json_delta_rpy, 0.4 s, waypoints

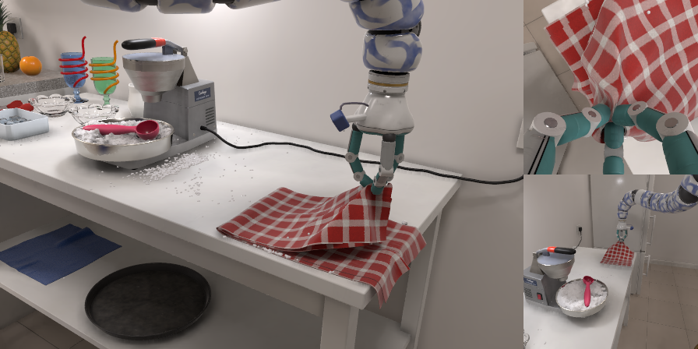R 569 -651 116, 0 0 -100, 81 59 0, 2, tips 0 -9 146, 8 5 144, -6 7 145. Camera -137 -893 406, 78 51 -36, 56 -83 3

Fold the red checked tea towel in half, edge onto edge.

{"arm": {"position": {"x": -1.4, "y": 0.2, "z": 0.2}, "rotation": {"roll": 0.2, "pitch": 0.0, "yaw": 0.0}, "grip": 0.26, "thumb": {"thumb_x": 0.0, "thumb_y": 30.0, "thumb_z": -22.6}, "index": {"index_x": -32.5, "index_y": -19.5, "index_z": -32.1}, "middle": {"middle_x": 32.2, "middle_y": -22.0, "middle_z": -33.5}}}
